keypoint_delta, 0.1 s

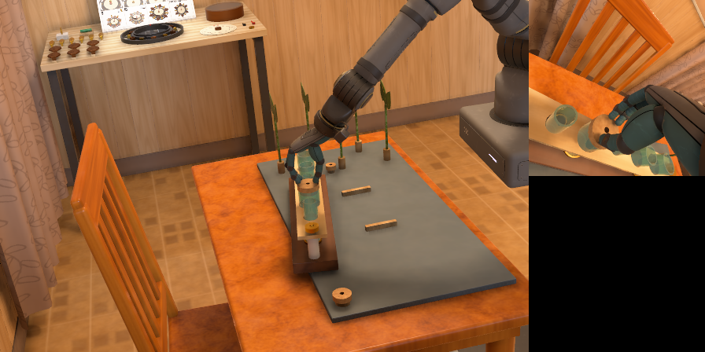R 13 685 1395, 0 100 -1, -95 0 30, 24, tips 13 21 105, 18 58 106, 3 58 106. Base. Camera 845, -5 43 90, 99 11 0

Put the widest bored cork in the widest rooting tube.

R500500500506500498494500502t500497500i500503500m500503500 B500500500
